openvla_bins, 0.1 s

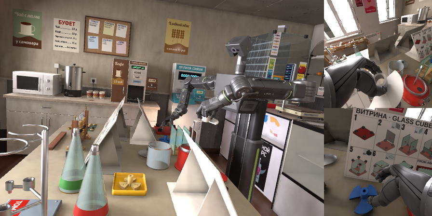R 35 154 1624, -15 93 -34, -99 -12 9, 47, tips 13 9 104, 20 69 105, 5 69 105, -8 34 56, -18 33 50. L 193 37 955, -8 76 64, 99 11 0, 31, tips 12 -16 104, 20 -58 105, 5 -60 105, -8 -36 47, -19 -35 43. Base. Camera 508, 11 -98 -17

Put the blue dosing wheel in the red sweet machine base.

127 132 126 128 128 128 150 128 128 128 128 128 128 128 128 128 128 128 128 128 128 128 128 128 128 128 128 128 49 128 128 128 128 128 128 128 128 128 128 128 128 128 128 128 128 128 128
